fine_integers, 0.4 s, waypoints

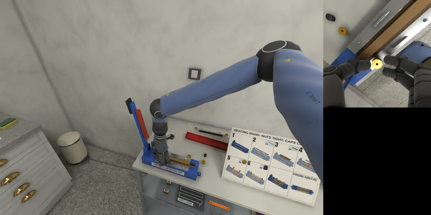R 651 103 85, 1 0 -100, -84 -54 -1, 25, tips 0 -25 159, 15 23 160, -15 23 160. Camera 146 12 767, 83 14 -54, 16 -99 0
65136,10344,8455,-27549,14999,-84,2531,0,-2472,15906,1517,2322,16038,-1517,2296,16050

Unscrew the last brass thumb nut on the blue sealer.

65112,10339,8371,-19725,24400,-49,2532,0,-2529,15911,1517,2331,16029,-1517,2307,16042
